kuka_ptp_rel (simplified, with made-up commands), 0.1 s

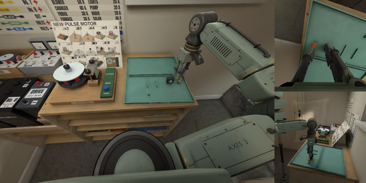R joints 84 104 -77 97 106 -101 2, 644 -273 93, 0 1 -100, -25 97 1, 32. Torso joints 564. Base. Head -3 52. Camera 231 -5 467, 62 -4 -78, -6 -100 0

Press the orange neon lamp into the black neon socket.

PTP_REL {A1 -0.03, A2 0.00, A3 -0.22, A4 -0.90, A5 -0.20, A6 -0.03, A7 -0.91}
